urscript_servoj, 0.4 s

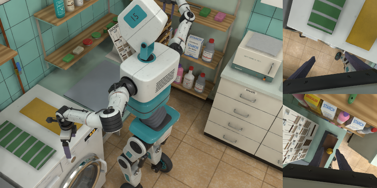R joints 124 71 -99 49 -98 115 40, 389 -661 1138, 0 0 -100, -90 -43 0, 50. L joints 55 136 -77 130 101 -65 35, 149 517 947, 0 0 -100, 64 -77 -1, 128. Torso joints 382. Base. Camera -671 1008 2254, 43 -57 -71, -77 -64 5
servoj([2.1719, 1.2393, -1.7238, 0.8529, -1.7145, 2.0089, 0.6912]) # right
rq_move(155) # right
servoj([0.9604, 2.3737, -1.3517, 2.2732, 1.7654, -1.1337, 0.6047]) # left
rq_move(0) # left
set_torso([0.382])
set_base([0.000, 0.000, 0.0000])

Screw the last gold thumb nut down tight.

servoj([2.3632, 1.2217, -1.9624, 0.9082, -1.6006, 2.0104, 0.7527]) # right
servoj([0.9610, 2.3763, -1.3459, 2.2727, 1.7706, -1.1389, 0.6024]) # left
set_torso([0.380])
set_base([0.000, 0.000, 0.0004])
